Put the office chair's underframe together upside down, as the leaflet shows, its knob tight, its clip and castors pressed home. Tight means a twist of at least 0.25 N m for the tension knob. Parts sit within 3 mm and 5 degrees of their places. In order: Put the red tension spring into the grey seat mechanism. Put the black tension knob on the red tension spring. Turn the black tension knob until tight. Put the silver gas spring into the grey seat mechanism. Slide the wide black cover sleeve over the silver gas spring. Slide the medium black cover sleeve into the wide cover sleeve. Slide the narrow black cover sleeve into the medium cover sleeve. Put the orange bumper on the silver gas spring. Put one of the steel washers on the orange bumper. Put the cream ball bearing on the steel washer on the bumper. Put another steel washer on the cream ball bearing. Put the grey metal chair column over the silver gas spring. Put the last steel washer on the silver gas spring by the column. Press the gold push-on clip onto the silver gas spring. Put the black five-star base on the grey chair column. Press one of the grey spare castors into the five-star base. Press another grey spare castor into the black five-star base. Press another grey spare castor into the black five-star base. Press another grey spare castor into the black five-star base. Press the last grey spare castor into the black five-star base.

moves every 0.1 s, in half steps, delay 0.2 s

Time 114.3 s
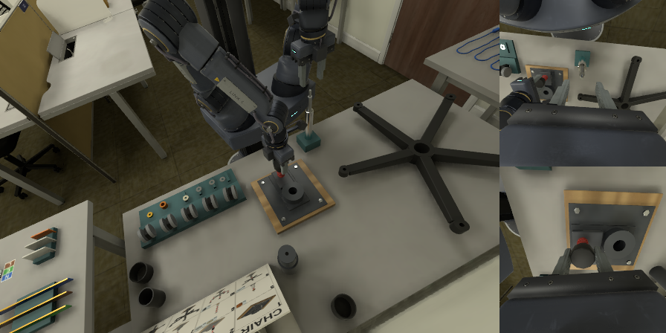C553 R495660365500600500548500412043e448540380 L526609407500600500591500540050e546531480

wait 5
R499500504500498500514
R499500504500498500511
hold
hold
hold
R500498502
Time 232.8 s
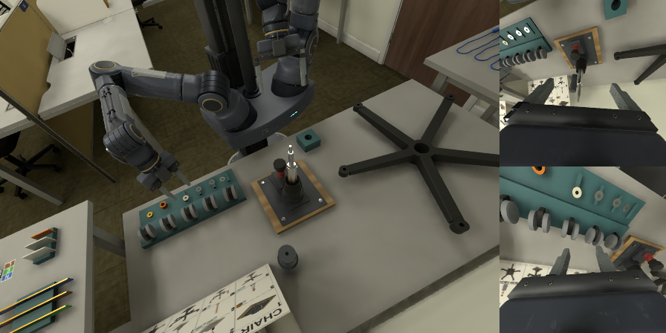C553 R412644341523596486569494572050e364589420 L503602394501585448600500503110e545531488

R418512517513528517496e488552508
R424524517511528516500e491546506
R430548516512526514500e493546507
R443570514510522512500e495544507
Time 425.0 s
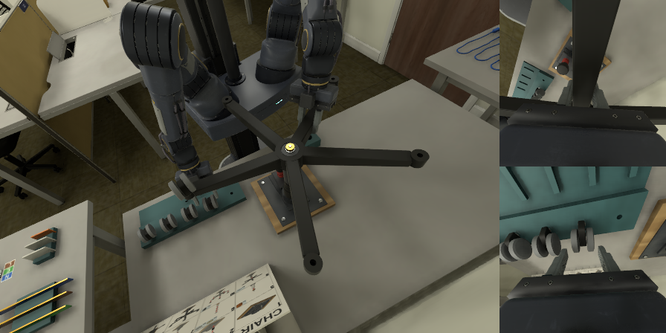C553 R431664340514590459595500532058e449538354 L518620367486597478583500445032e527515442

R501528504500500500500
R499524504500502500495e516536481
R502522502
R500518502
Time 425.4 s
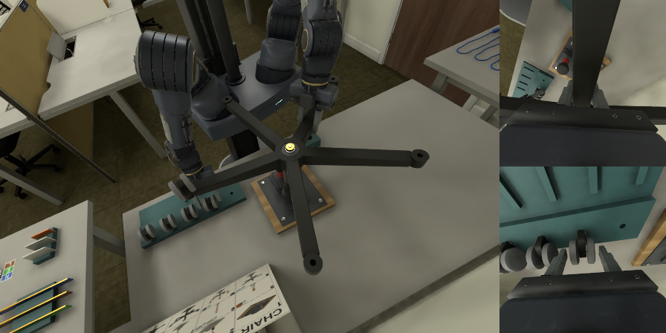C553 R431670341514590459595500532061e452547349 L518620367486597478583500445032e527515442

R500512502
hold
hold
hold
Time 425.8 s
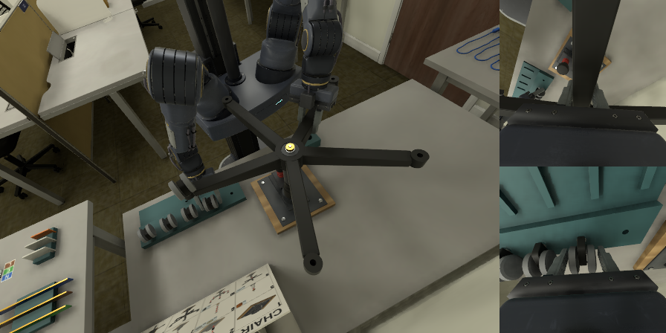C553 R431673341514590459595500532056e454551346 L518620367486597478583500445032e527515442

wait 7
R500498502500500500460
R500498502500500500460
R500498502500500500460
hold
hold
R500498502500500500460
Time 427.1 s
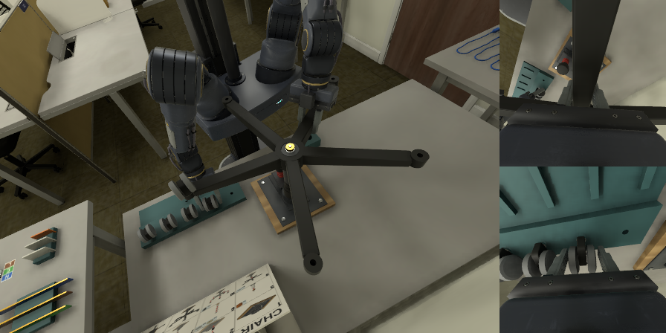C553 R431673341514590459595500532047e453551346 L518620367486597478583500445032e527515442

R500498502500500500490
R500498502500500500490
R500498502500500500490
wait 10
R502488502
R501476504
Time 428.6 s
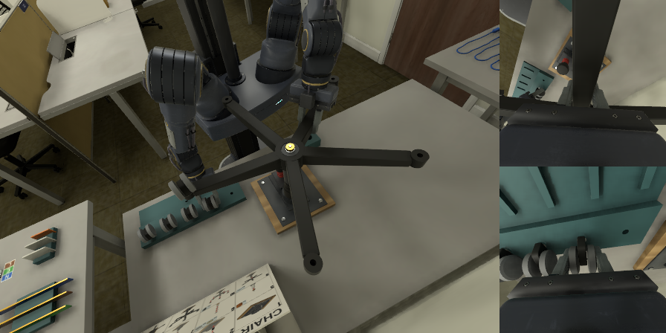C553 R431673341514590459595500532043e453551346 L518620367486597478583500445032e527515442

R501462504
R502450502e483438540
R502436500
R501426496
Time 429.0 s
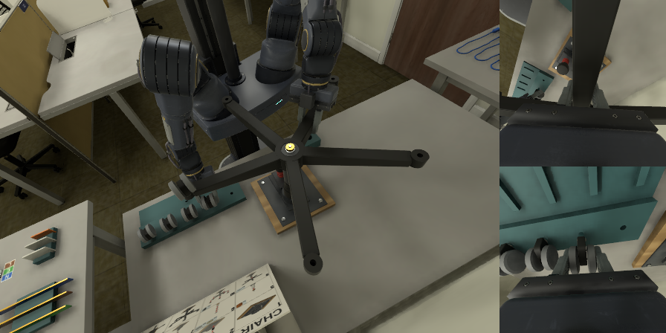C553 R431668341514590459595500532043e451541352 L518620367486597478584500445032e527515442

R501416496
R503406494
R506406499498498500500e394412637
R508410501
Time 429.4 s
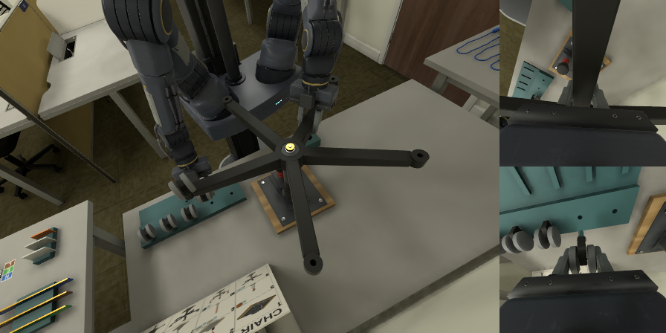C553 R432651340514590459595500532043e436519373 L518620367486597478584500445032e527515442

R507422505500498500500
R507426505500496500500
R507428505e336536594
R504416501498498502500
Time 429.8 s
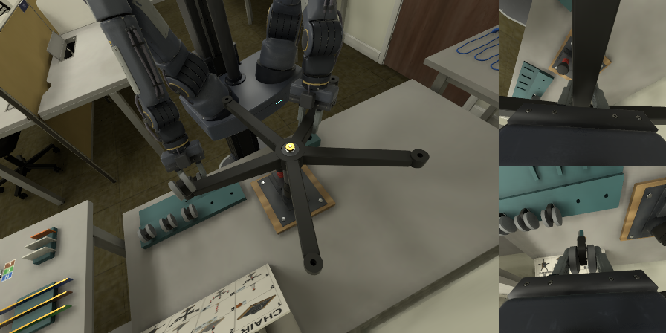C553 R434633341515590460594499534043e404512401 L518620367486597478583500445032e527515442

R507406505
R509400508500496500500
R508398510500494500500
R510398510
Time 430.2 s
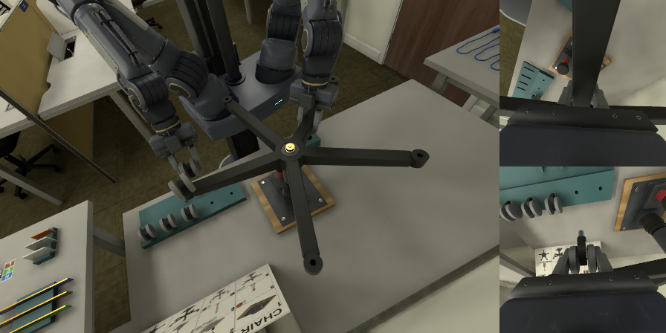C553 R435615341515590459593500536043e378524417 L518620367486597478584500445032e527515442

R512398510500496500500
R522402502500494500500e487512494
R532404494500494500500
R547426474500492500500
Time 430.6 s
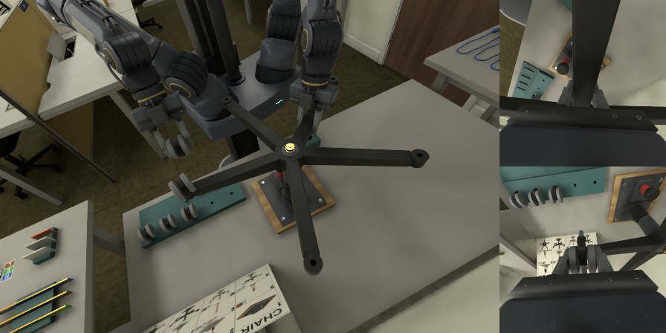C553 R436593342517590459592500539043e371531421 L518620367486597478584500445032e527515442

R561450454500492500500
R572474440500492500500
R575488436498492500500
R577492435498490500500
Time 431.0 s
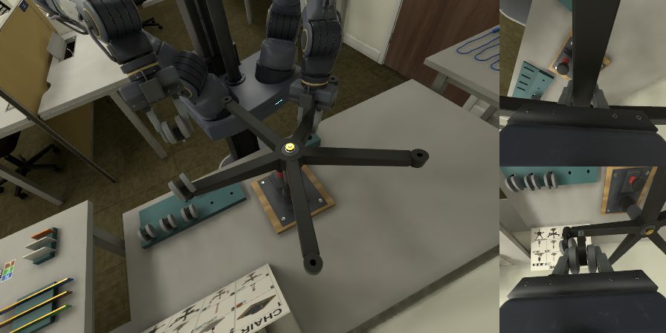C553 R447579335519590461590500544043e382522411 L518620367486597478584500445032e527515442

R579494435498492500500
R577496435498492500500
R573498434498492500500
R567502435498492498500
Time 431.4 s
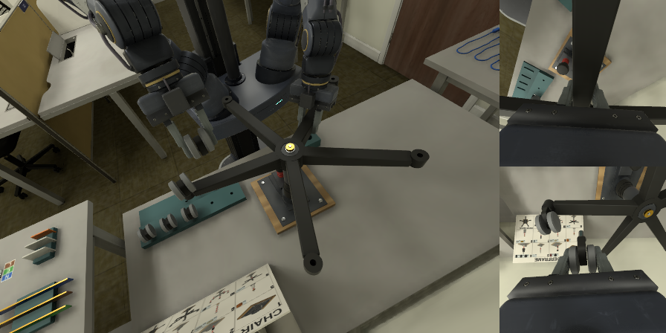C553 R464578320521590462587500549043e404513401 L518620367486597478583500445032e527515442

R564506438498494498500
R562512436498494500500
R562514438498494500500e592510452
R562516438500494500500
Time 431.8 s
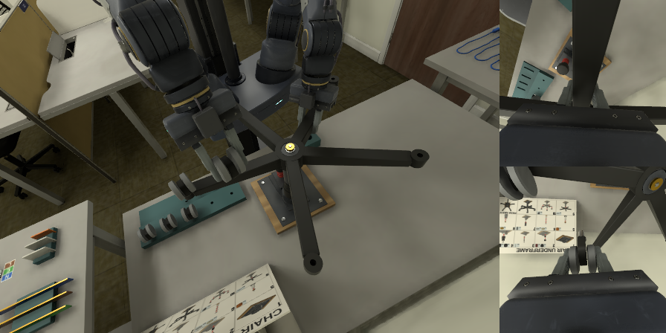C553 R476579308523590463584500554043e421511394 L518620367486597478583500445032e527515442

R562516436500494500500
R560518436
R558516437498496498500
R558516437498494498500
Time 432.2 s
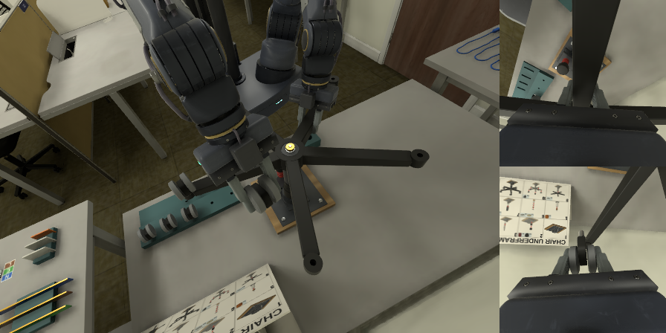C553 R491583292524590465582500558043e443516380 L518620367486597478583500445032e527515442

R556518439498494500500
R555522443498496500500
R550526450498496500500
R532532467
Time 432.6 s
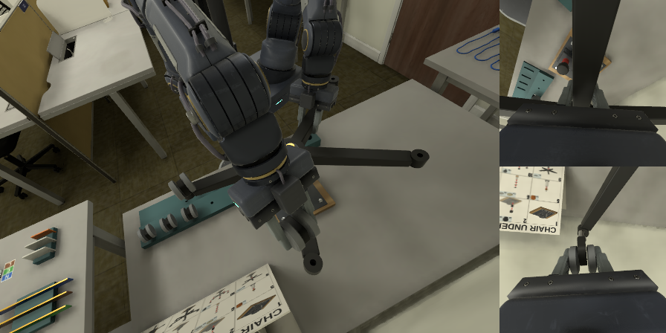C553 R504587278526590466579500561043e455528367 L518620367486597478583500445032e527515442

R510534488
R500526500
R499516504
R501510504
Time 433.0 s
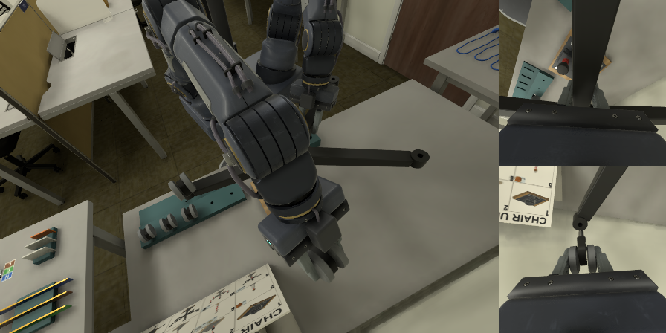C553 R510595272527590466578500562043e458534362 L518620367486597478583500445032e526515442

hold
hold
hold
hold
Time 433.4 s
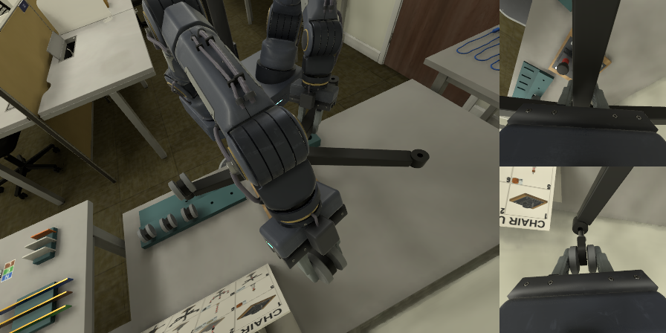C553 R510597272527590466578500562043e459534362 L518620367486597478583500445032e527515442

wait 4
R498498502
R498502500
R498504500
R500506502
R499506504
R499506504
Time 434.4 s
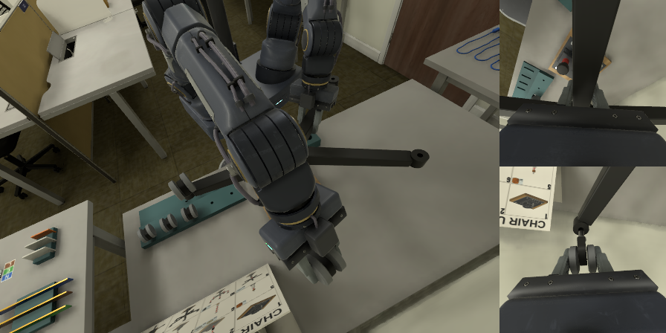C553 R510598271527590466578500562043e459534361 L518620367486597478583500445032e527515442

R499508504
R500510502
R500512502
R500512502
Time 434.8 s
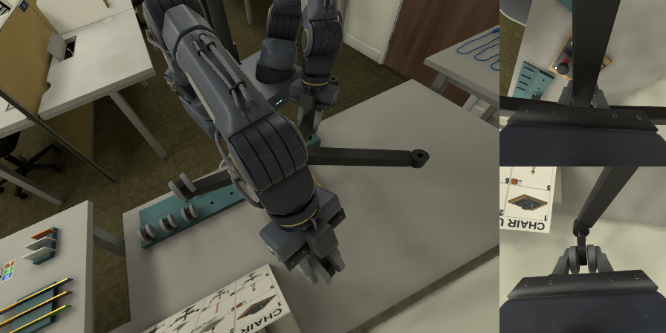C553 R510600271527590465578500562043e459534361 L518620367486597478583500445032e527515442

R499510504
R499510504
R500508502
R500506502
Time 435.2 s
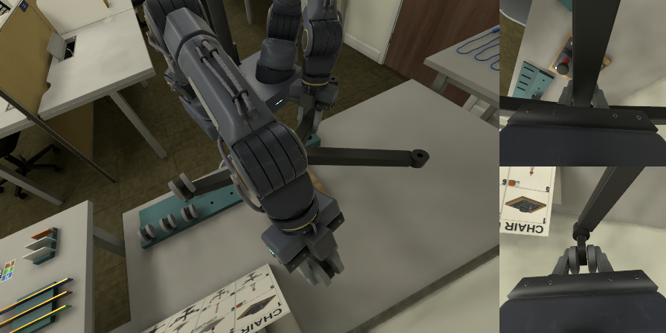C553 R510603271527590466578500562043e459535361 L518620367486597478583500445032e527515442

R499504504
R499504504
hold
R499504504502500500500
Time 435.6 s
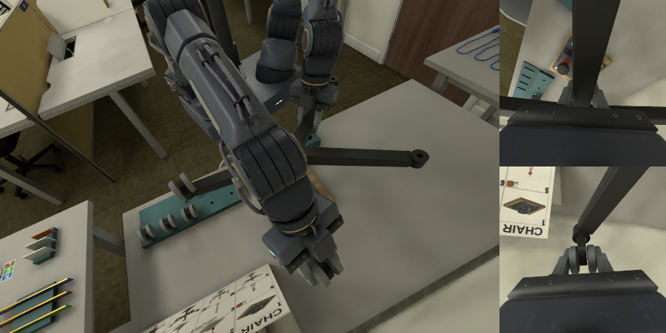C553 R510604271527590465578500562043e459535361 L518620368486597479583500445032e527515442

hold
hold
hold
hold
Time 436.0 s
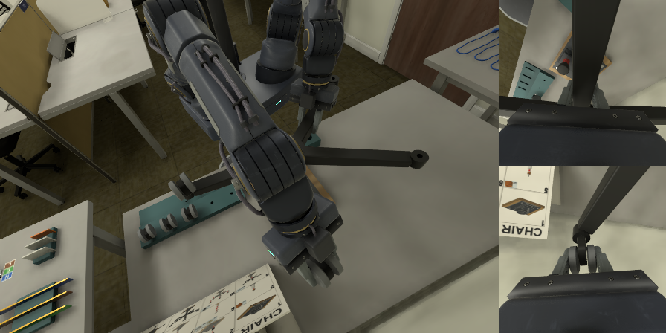C553 R510605271528590466578499562043e459535360 L518620368485597479584501445032e527515442

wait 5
R499504504
R499506504
hold
hold
hold
R499498504
R499492504
R499486504
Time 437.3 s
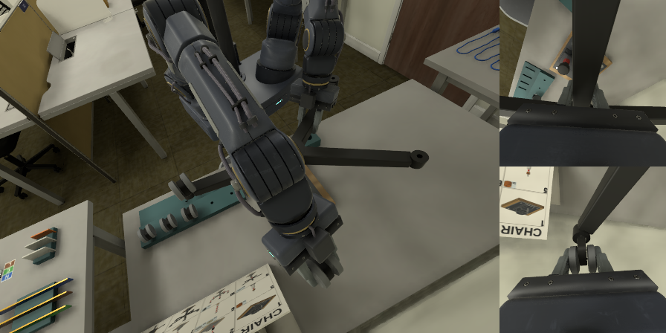C553 R510605271528590466578499562043e459535360 L518620368485597480584501445032e527515442

R497484504
R497484504
R497486504
hold
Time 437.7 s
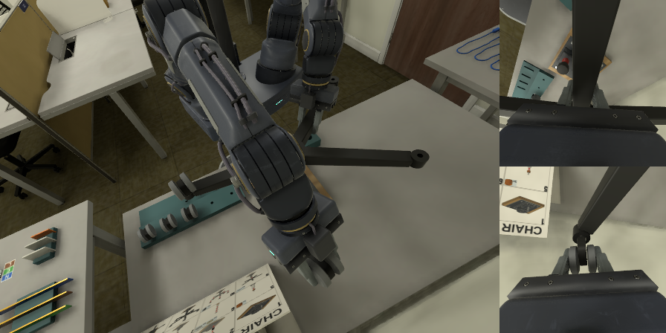C553 R510603271528589465578500562043e458535361 L518620367486596478584500445032e527515442

hold
hold
hold
hold
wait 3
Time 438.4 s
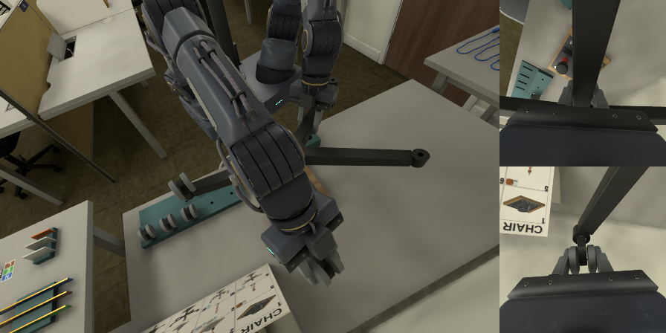C553 R510603271528589465578500562043e458534361 L518620367486596477584499445032e527515443

R498496502
R498502502
R498504502
R498502502
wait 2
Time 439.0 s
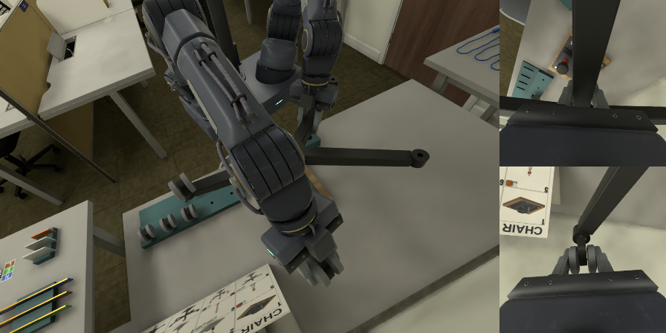C553 R510604271528590466578499562043e458535360 L518620367486597478584500445032e527515442

R500498502498500502517
hold
hold
hold
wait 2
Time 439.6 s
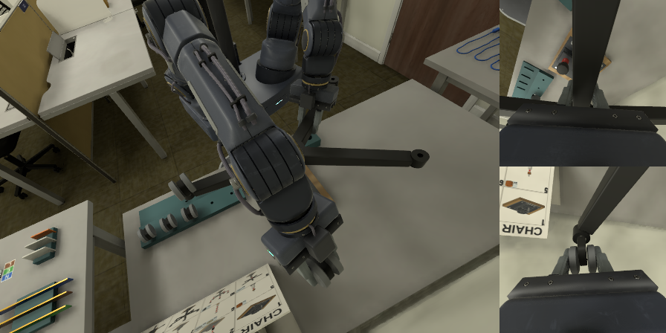C553 R509604271528590466578499562056e458535360 L518620367486597479584500445032e527515442

hold
R499498504
hold
hold
hold
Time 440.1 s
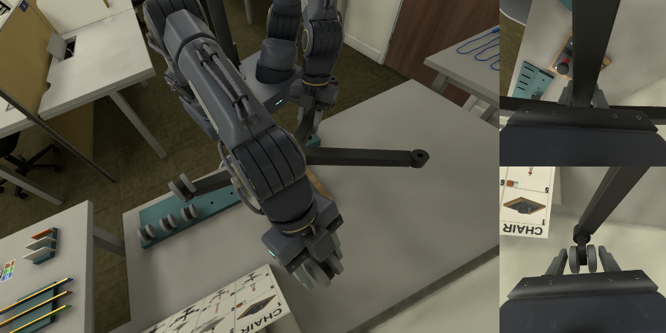C553 R509604271527590466578500562060e459535361 L518620367486597478584500445032e527515442

R497476506
R492452511
R485430518
R476420522502502500500
R456428531504502503500e476466530
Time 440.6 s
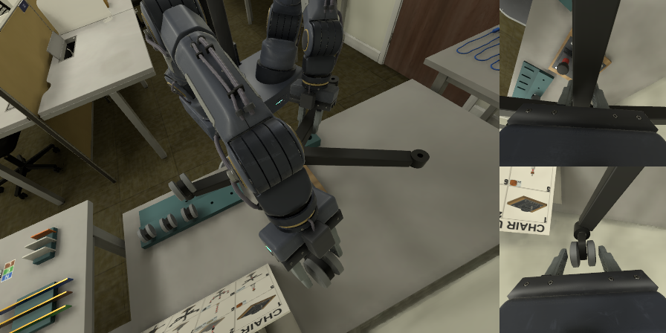C553 R509599272527590466578500562060e458533362 L518620367486597478584500445032e527515442

R436446539504504503503
R421466543504504503500 L499498504498498500500
R411480541506504503500 L497498506498494500500
R412488539507506505500 L493498507498490502500
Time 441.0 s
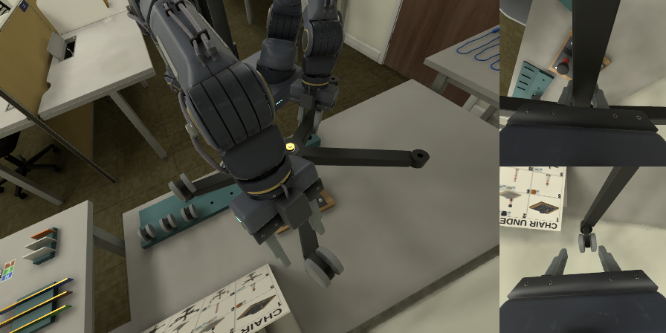C553 R498584279525591467580500560060e448522371 L518620367486597478584500445032e526515442

R412488537505506505503 L490496508498488502500
R410488538505506505495 L486496508498484500500
R407488540505504505500 L484496507498482500500
R409490540505504505500 L484498509498482502500
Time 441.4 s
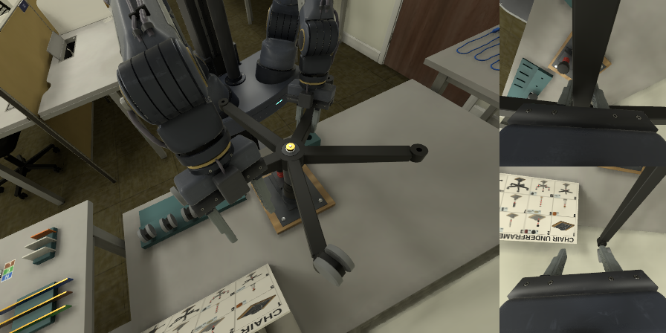C553 R478581287522593469582500557063e436516379 L516620369488597477588500452032e523514443

R407492540505506505500 L484498509498482502500
R409496540508506503500 L482498507498482500500
R406500538508506503500 L482498507498482500500e469498501
R406508536507508505500 L487498506498484502500
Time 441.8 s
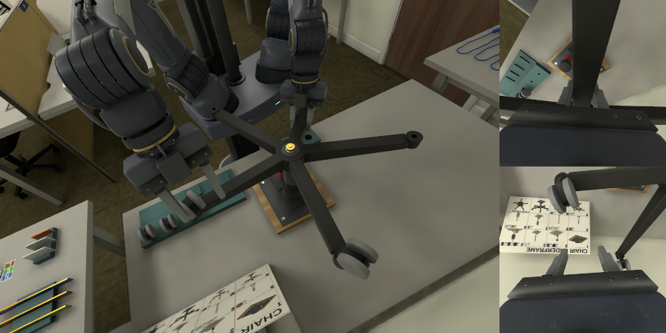C553 R458580296518594472584500554058e423512387 L512620370492597476594500466032e518513445

R408518536507508505500 L489498506498486502500
R413522533507508505500 L491498504498492500500
R411524531508508503500 L495498503498494500500
R409526530508508503500
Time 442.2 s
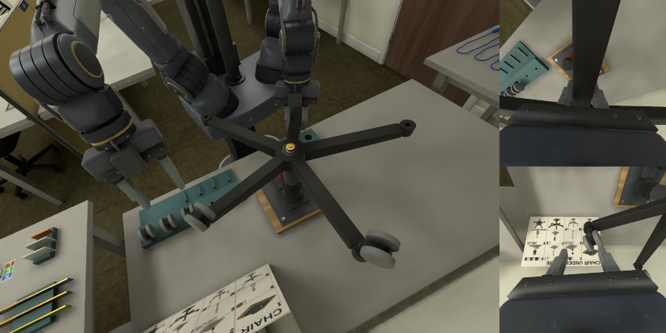C553 R438583303514596476587500550058e414512393 L509620371494597475597500477032e514512445

R413530531507508505500 L500504502500500502530
R417538532507508505500 L500504502500500500500
R425548533506506503500
R441564534504506503500
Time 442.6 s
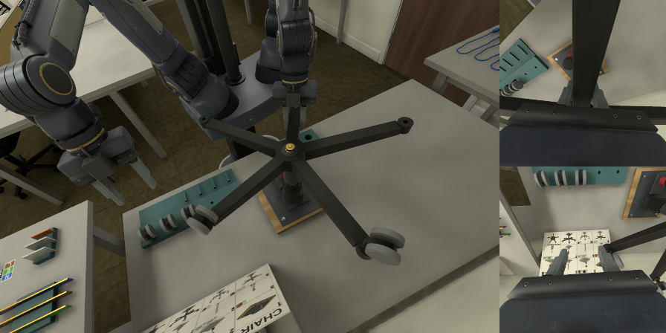C553 R419589309510598481590500544058e410512396 L509620371494597475598500479032e513512445

R467576535
R488584534
R500588533498502500500
R506590532
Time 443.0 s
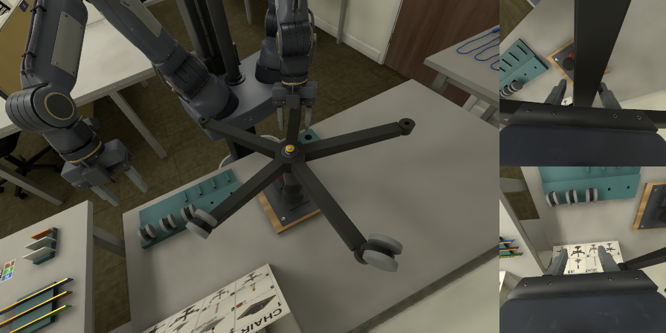C553 R408605316508598483591500541058e410512396 L509621371495597475598500479062e513512445

R508592532496500499500
R508590532
R508584532496500499500 L501494504
R509578530496500499500 L501478508
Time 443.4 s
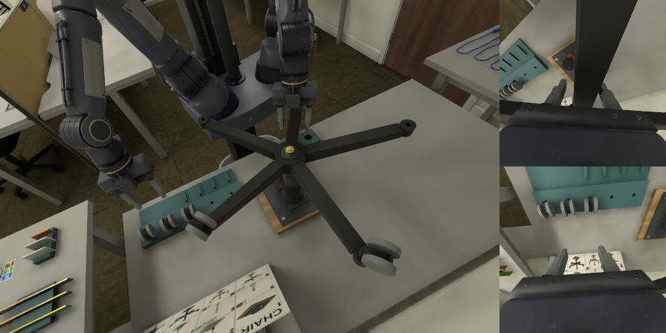C553 R409625322508598481591500541058e414513388 L509621371495597475598500479062e513512445

R509572528496500497500 L501456514
R509570526494500497500 L505432519
R507570526494500497500 L510414524498502500500
R508568524494500499500 L520418536498506502500
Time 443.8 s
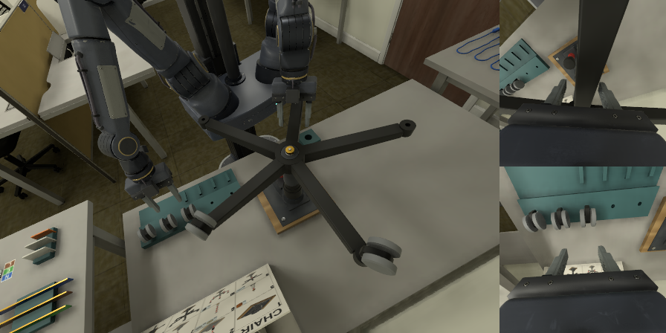C553 R411642328510597479591500541058e414518377 L509614373495597475598500479062e515510452

R508564522494500499500 L534432549495510503500
R507550520 L552454558491514504500
R503532515496500497500 L563472564489518504500
R505514507 L569484567489520504500
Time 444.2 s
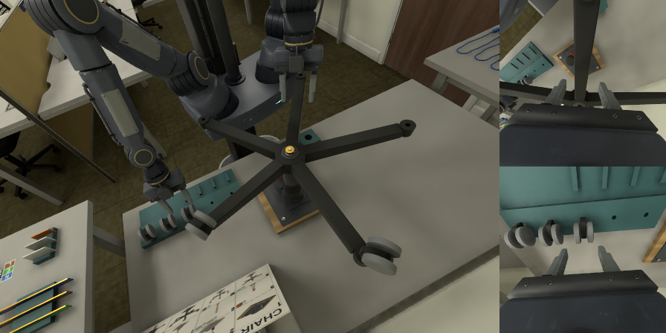C553 R413657333510596476591500541058e403527370 L514598381492596472596501474062e525508470

L567490567489522504500
L569492569489522506500
R500498502 L568490571489522506500
L567492569489520504500
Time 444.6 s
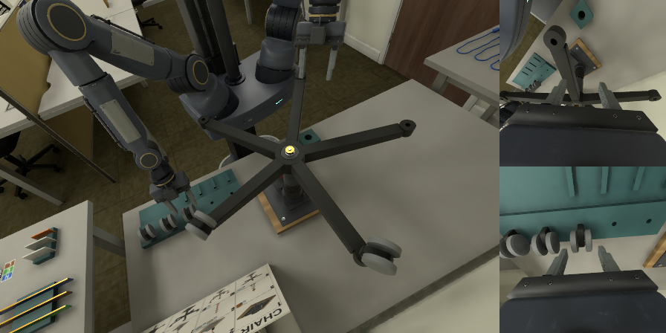C553 R414661334511596474591500541058e398529369 L529595395483593466591501459062e535511489

L567496567489520504500e513524561
L568504563491520504500
L570508564493518505500
L570510564493516505500
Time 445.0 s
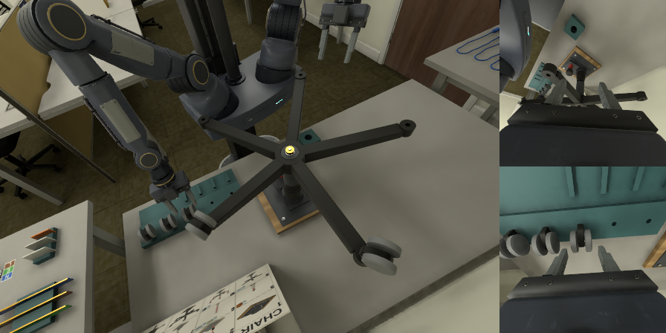C553 R414661334511596474591500541058e398529369 L544594409474588461584501445062e538516503

L569512566493516507500
L568514563493516505500e499492482
L562514560493516503500
L550512550495514503500
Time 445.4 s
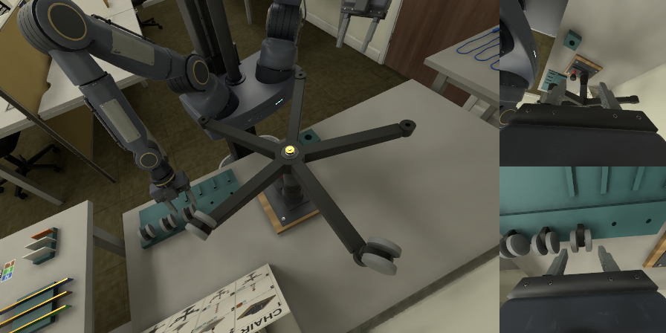C553 R414660334511596474591500541058e398529369 L559596423465585460576501435062e537516503

L534508535497508504500
L517504517
hold
hold
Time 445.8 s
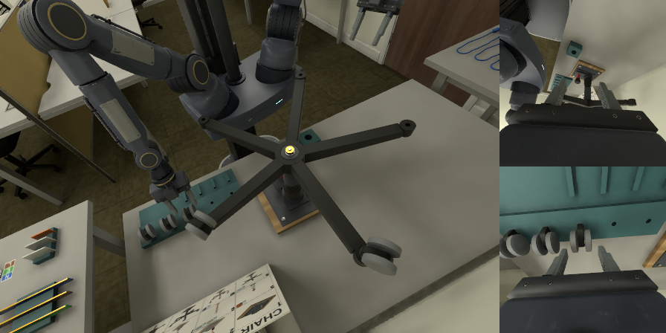C553 R414660334511596474591500541058e398529369 L569598432459582460571501429062e536511491

hold
hold
L500500502
hold
hold
